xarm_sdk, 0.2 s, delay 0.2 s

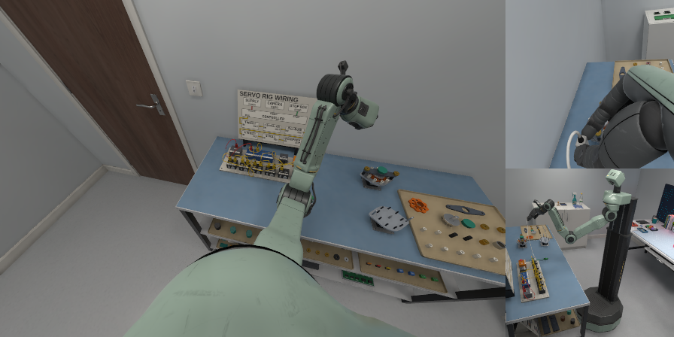R 615 -461 411, 62 -28 -74, -46 -89 -5, 2, tips 19 42 148, 21 71 150, 8 54 76, -13 51 68. Base. Head -8 50. Camera 107 -11 777, 64 -9 -76, -13 -99 0
arm.set_servo_cartesian([614.8, -460.9, 411.4, -176.2, -42.5, -29.9])
arm.set_gripper_position(12)
arm.move_thumb(19.4, 41.8, 148.3)
arm.move_index(21.3, 70.7, 149.8)
arm.move_middle(8.2, 54.2, 75.6)
arm.move_ring(-13.4, 51.2, 67.6)
base.move(0.0, 0.0, 0.0)
head.move(-7.6, 49.8)

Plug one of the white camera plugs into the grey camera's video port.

arm.set_servo_cartesian([617.4, -486.1, 324.6, -176.4, -42.9, -29.9])
arm.set_gripper_position(0)
arm.move_thumb(22.7, 60.9, 142.0)
arm.move_index(24.6, 51.2, 142.0)
arm.move_middle(8.1, 54.3, 75.7)
arm.move_ring(-13.4, 50.8, 67.4)
head.move(-7.5, 49.8)
